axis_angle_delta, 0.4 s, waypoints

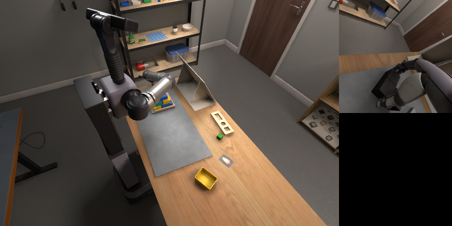R 391 283 857, 0 0 -100, 93 36 0, 68, tips 12 -1 105, 20 80 105, 6 80 105, -9 34 55. Base. Camera -98 -737 1820, 34 56 -76, 85 -53 -1

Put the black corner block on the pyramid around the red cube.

position: 0.1 0.0 0.0; rotation: -0.26 -0.76 -0.60 0.1; gripper: 5.1; thumb: 0.0 1.1 0.0; index: 0.0 -1.2 0.0; middle: -0.1 -1.2 0.0; ring: 0.0 0.0 0.0
base: 0.0 0.0 0.0
